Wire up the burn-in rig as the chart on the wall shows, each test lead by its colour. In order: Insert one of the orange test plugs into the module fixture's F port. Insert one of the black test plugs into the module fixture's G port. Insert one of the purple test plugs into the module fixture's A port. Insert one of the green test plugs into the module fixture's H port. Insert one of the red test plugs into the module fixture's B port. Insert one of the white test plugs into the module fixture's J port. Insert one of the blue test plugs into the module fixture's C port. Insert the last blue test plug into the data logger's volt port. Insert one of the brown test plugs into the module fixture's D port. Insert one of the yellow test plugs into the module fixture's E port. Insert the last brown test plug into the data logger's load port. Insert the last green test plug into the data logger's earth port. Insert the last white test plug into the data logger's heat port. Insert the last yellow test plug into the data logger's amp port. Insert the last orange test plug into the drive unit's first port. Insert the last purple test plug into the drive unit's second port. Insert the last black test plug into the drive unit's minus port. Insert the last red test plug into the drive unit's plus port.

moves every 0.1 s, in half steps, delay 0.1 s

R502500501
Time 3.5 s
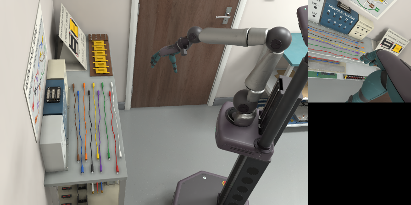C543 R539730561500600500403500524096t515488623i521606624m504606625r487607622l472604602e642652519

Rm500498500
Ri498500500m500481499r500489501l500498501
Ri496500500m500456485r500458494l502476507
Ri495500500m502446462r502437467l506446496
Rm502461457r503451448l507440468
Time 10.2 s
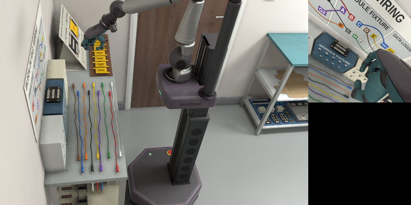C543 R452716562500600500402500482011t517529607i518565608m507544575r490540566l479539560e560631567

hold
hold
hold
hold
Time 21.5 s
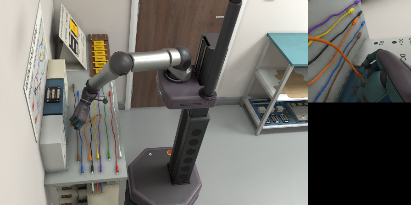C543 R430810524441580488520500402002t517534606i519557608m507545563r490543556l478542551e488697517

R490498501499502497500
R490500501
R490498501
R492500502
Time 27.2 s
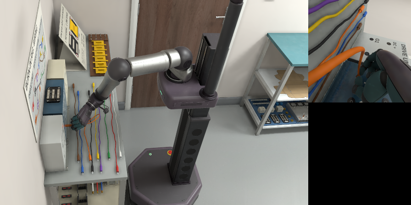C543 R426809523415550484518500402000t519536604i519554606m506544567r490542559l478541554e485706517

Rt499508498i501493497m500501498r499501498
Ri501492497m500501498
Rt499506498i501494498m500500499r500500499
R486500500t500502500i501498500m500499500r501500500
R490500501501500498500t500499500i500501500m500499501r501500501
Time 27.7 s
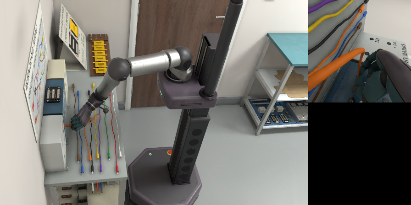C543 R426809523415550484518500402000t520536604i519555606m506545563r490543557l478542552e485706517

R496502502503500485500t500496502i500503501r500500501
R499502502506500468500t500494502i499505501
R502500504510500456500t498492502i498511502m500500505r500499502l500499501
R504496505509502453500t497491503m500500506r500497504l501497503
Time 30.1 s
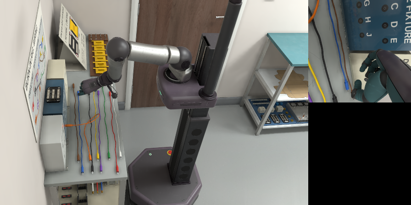C543 R436804585464578552417498444010t517529607i517565608m506543574r491540566l479539559e483688529

R505536591499554497500
R506550583499552497500
R503560564498544499500
R503564543498534499500
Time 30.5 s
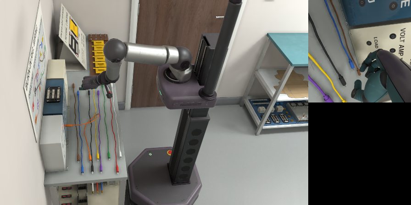C543 R437810600481578559405500470010t517529607i517565608m506543574r491540566l479539559e480693533

R502548523
R502528511500510500500
R502510504
hold
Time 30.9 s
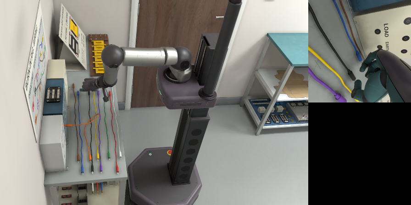C543 R437817604488579560402500481010t517529607i517565608m506543574r491540566l479539559e478701533

hold
hold
R497514501t500502499i500498499
R494530501t501507497i501494497m500500498r499500498l500500499
R496540502t500503499i500497499m499500500r499500500l500499500
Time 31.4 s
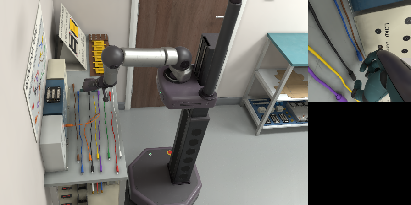C543 R437818604488579560402500481010t517529607i518565608m506543574r491540566l479539559e478702533

R499538502t501507498i501494498m500500498r500500498l500500498e495542497
R499524502t500499501i500500501m500500501r500500501l500500501e498530496
R502514501t500503499i501496499m500500499r500501499l500501499
Rt499496502i499503502m500500502r500500502l500500501
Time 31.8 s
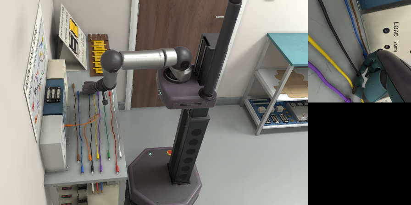C543 R436823604488579560402500481001t518535605i518560606m506543572r490540564l478539558e477708533

Rt500495502i499504502
Ri499505503
R502504501t500495502i499505503
Ri499505503
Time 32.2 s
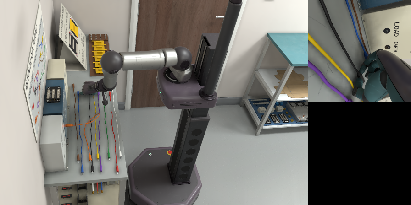C543 R436824604488579560402500481004t517533605i518560606m506543574r490540566l478539559e477708533

Rt500498502i499502503
Rt501503501i500498502
Ri500497502
Rt501504500i501496501
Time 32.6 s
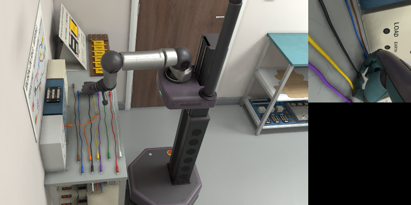C543 R436823604488579560402499481006t517531606i518560607m506543574r490540566l478539559e477708533

Rt501504500i501496501
Rt501499500i501495501
Rt501501499i500498499
Rt501505497i500495497m500500497r500500497l501500498
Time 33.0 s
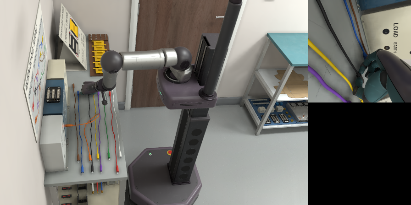C543 R435823604488579560402499481002t517534607i519557608m506543574r490540566l478539559e477708533

Rt501509495i501493495
Rm500500497r500500497l501501497
Rt501509496i501492496m500500497r500500497
Rm500500497r500500497l501500498
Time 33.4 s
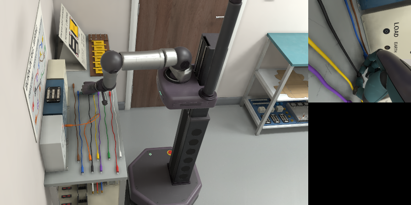C543 R436824604488579560402499481001t517535605i519558607m506543571r490540563l479540556e477708533

Rm500500497r500500497l500500498
hold
Rm500500497r500501497l500500498
hold
R506492502500494500500m500500497r500501498l500501498
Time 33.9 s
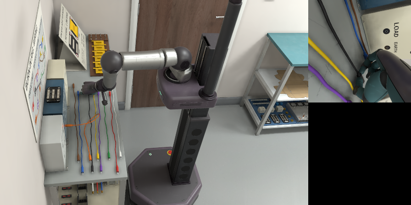C543 R436823604488579560402499481001t517535605i518558607m507543566r490540559l479540553e477708533

R507476500498488499500
R506448494497478501500i502491496m500501498r499501498
R504420486495470504500t501506497i501493497l500501499
R505400477492462504500t501503498i501496498m500501499r500501499
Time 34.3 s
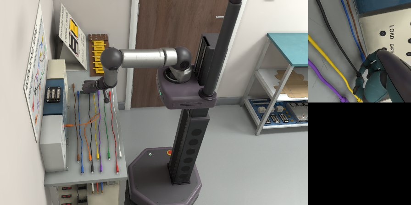C543 R436819603484579559403499474001t517535606i519557607m507544563r490541557l478541552e477705534

R505388470492456504500r500502499
R505382463491452503500t501504498i501495498
R505382456491450503500t501505498
R506388447491450503500t500506497i501493497e540398526
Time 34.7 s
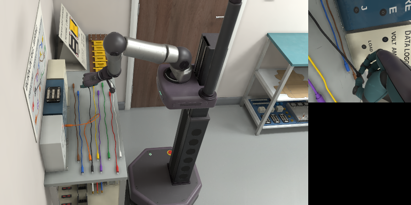C543 R436802598469581550412496453002t518534606i519557607m507545563r490543556l478542551e479689539

R506398439492448504500t500508496i501493496
R506414430491448506500t501509496i502492496
R504428421489448505500i502492495
R503446408489448505500t501510496i501491495
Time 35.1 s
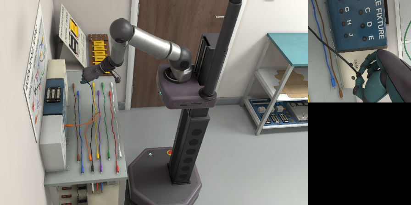C543 R436787587455581536428491431001t517535606i519557608m507545563r490543556l478542551e486674542

R502462398491448503500
R500478390492448504500
R499492385492448504500e506502480
R500510387491450503500t501509495e494518480
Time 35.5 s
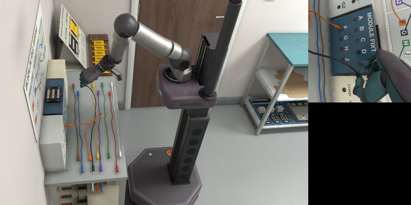C543 R435781571445582519450486414001t517535607i518557608m507545563r490543556l478542551e490667542

R500524390489450505500t501507496i502493496m500501500e484534480
R501540400489450505500t500504498i501495498
R500554409489448505500
R499572421491448503500r500500501
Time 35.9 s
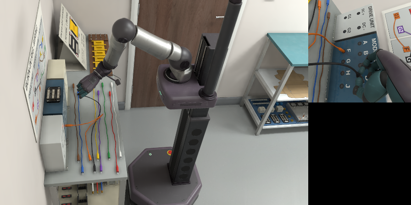C543 R435784555441581502472482406002t517535607i519557608m507545563r490543556l478542551e488671539

R498588430492448504500
R490598438492452504500
R482598447491454506500
R471586460492462504500m500499501
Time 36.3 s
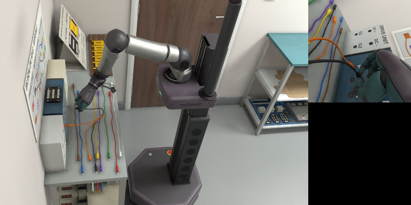C543 R434797542442579482500478403002t517534607i519557608m507545563r490543557l478542551e481685539

R467568471493470503500
R473544482i501495497
R484522492497490501500
hold
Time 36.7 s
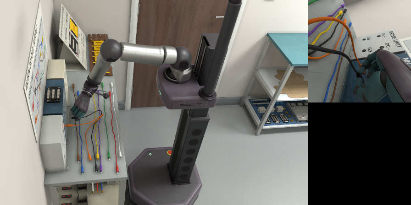C543 R429809536445577469518475405002t517534607i519557608m507545564r490543557l478542551e475699541

hold
hold
hold
R497500501
R491500499
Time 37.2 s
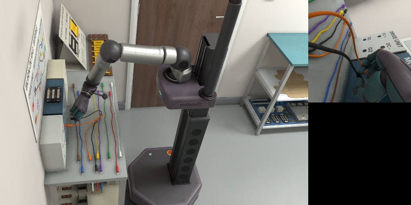C543 R428810535445577467520474405002t517534607i519557608m507544564r490543557l478542551e475700542

R488500500
R488498500
R488498500
R491498499
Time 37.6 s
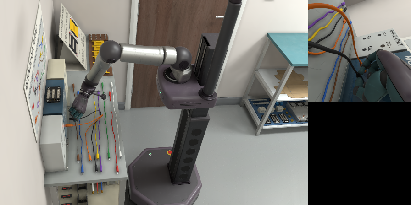C543 R426810535445577467520474405002t517534607i519557608m507544564r490543557l478542551e475701542

R493498500
R494498501
hold
R497498501
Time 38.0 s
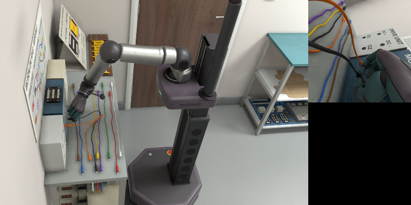C543 R425810535445577467520474405002t517534607i519557608m507544564r490543557l478542551e475701542

hold
hold
hold
Rt501507497i501493496r500499500l501500501
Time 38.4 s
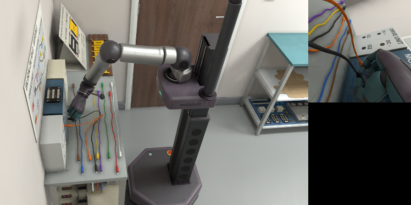C543 R425810535445577467520474405002t517534607i519557608m507544564r490543557l478542551e475701542

R497498501t502511494i502489493
R494498501t502515492i503486491
R493498500t502517490i503484489r500501499
R490500501t502519489i504483489m500501499l500500499
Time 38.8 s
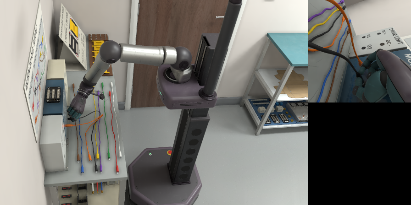C543 R424810534445577467520474405002t518534607i519557608m507544564r490542557l479542552e475701542

R490500501t503521487i504481487
R488498500t502521487
R491498499
hold
